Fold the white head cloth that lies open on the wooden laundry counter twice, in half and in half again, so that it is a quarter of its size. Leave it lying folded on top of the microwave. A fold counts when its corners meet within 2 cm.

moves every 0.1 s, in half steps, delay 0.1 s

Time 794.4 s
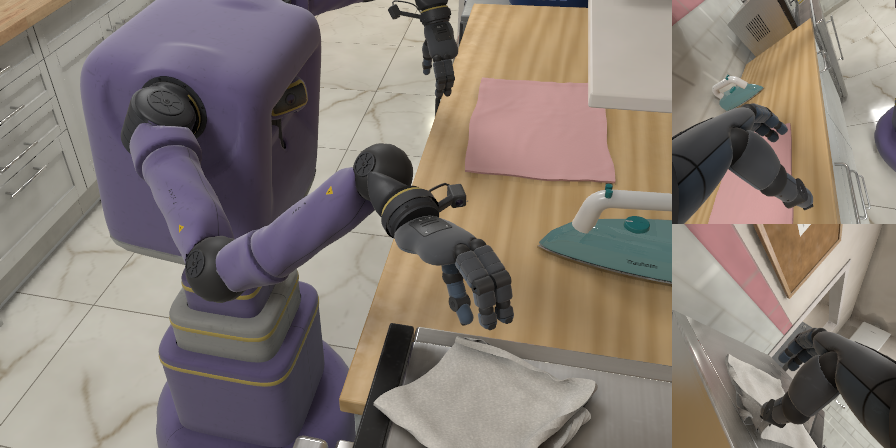C537 R523631384526576440530435430055t516505605i526575607m507575607e443657434 L536671598497599510471489595075t517505606i526414607m507414607e503644680

R469504544516500508500
R480504528513500506500
hold
hold
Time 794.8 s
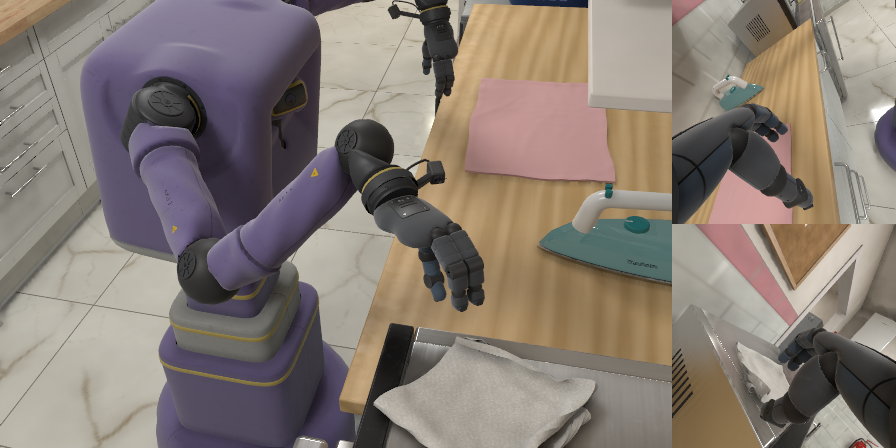C537 R519632390523582447532442425055t516505605i526575607m507575607e442657433 L536671598497599510471489595075t517505606i526414607m507414607e503644680

hold
R499496494511494498500t500499500i500501500m500501500
R500494488525486494500t500498500i500502500m500502500
R500492486531482492500
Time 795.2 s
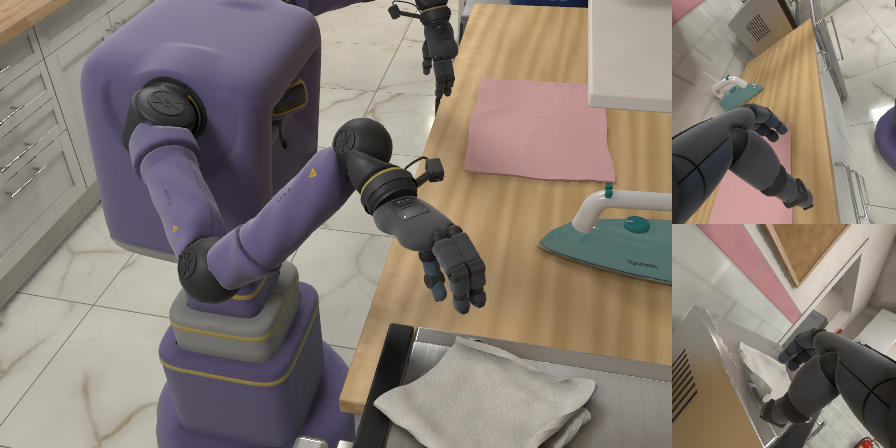C537 R519632389525584453533447422056t516505605i526576607m507576607e442657433 L536671598497599510471489595075t517505606i526414607m507414607e503644680

R500492486531482492500t500497500i500503500m500503500
R500494486531484492500
R501496484533484493500t501497500i500503500m500503500
R501498484533484493500
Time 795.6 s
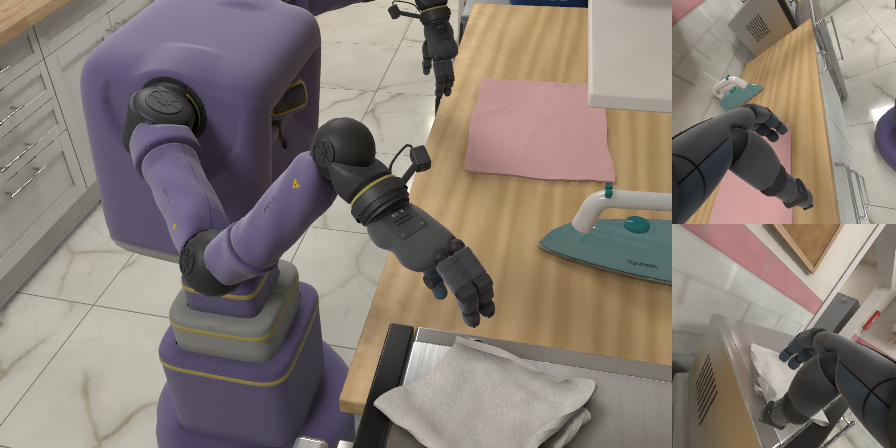C537 R520632386536592482542467416062t516502605i526579607m507579607e444652433 L536671598497599510471489595075t517505606i526414607m507414607e503644680

R502502485533484490500i500501500m500501500
R502506485533486490500
R502510482534488491500
R502514482534490491500
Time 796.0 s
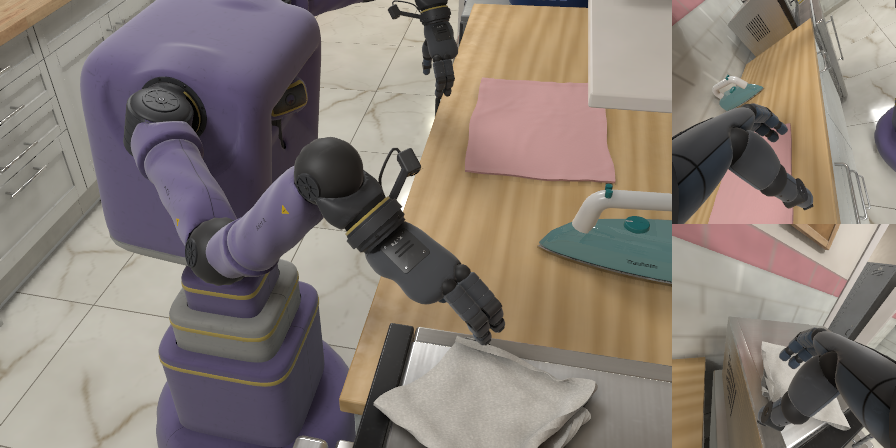C537 R521633383542591506549483414064t517500605i526580607m507580607e446649433 L536671598497599510471489595075t517505606i526414607m507414607e503644680

R504518483533490490500
R501518487530492491500
R499516490523494493500
R498508496512496496500
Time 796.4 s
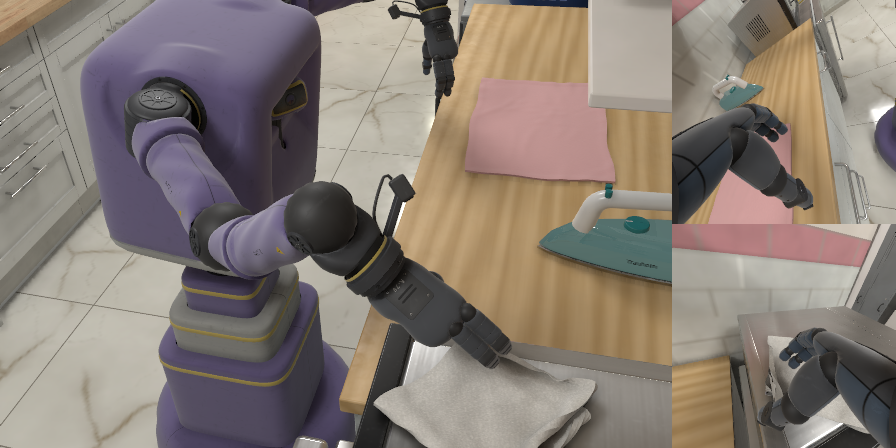C537 R522638379546583530554501416064t517500605i526580607m507580607e449643434 L536671598497599510471489595075t517505606i526414607m507414607e503644680

hold
R498498503
hold
Rt500501500i500499500m500499500
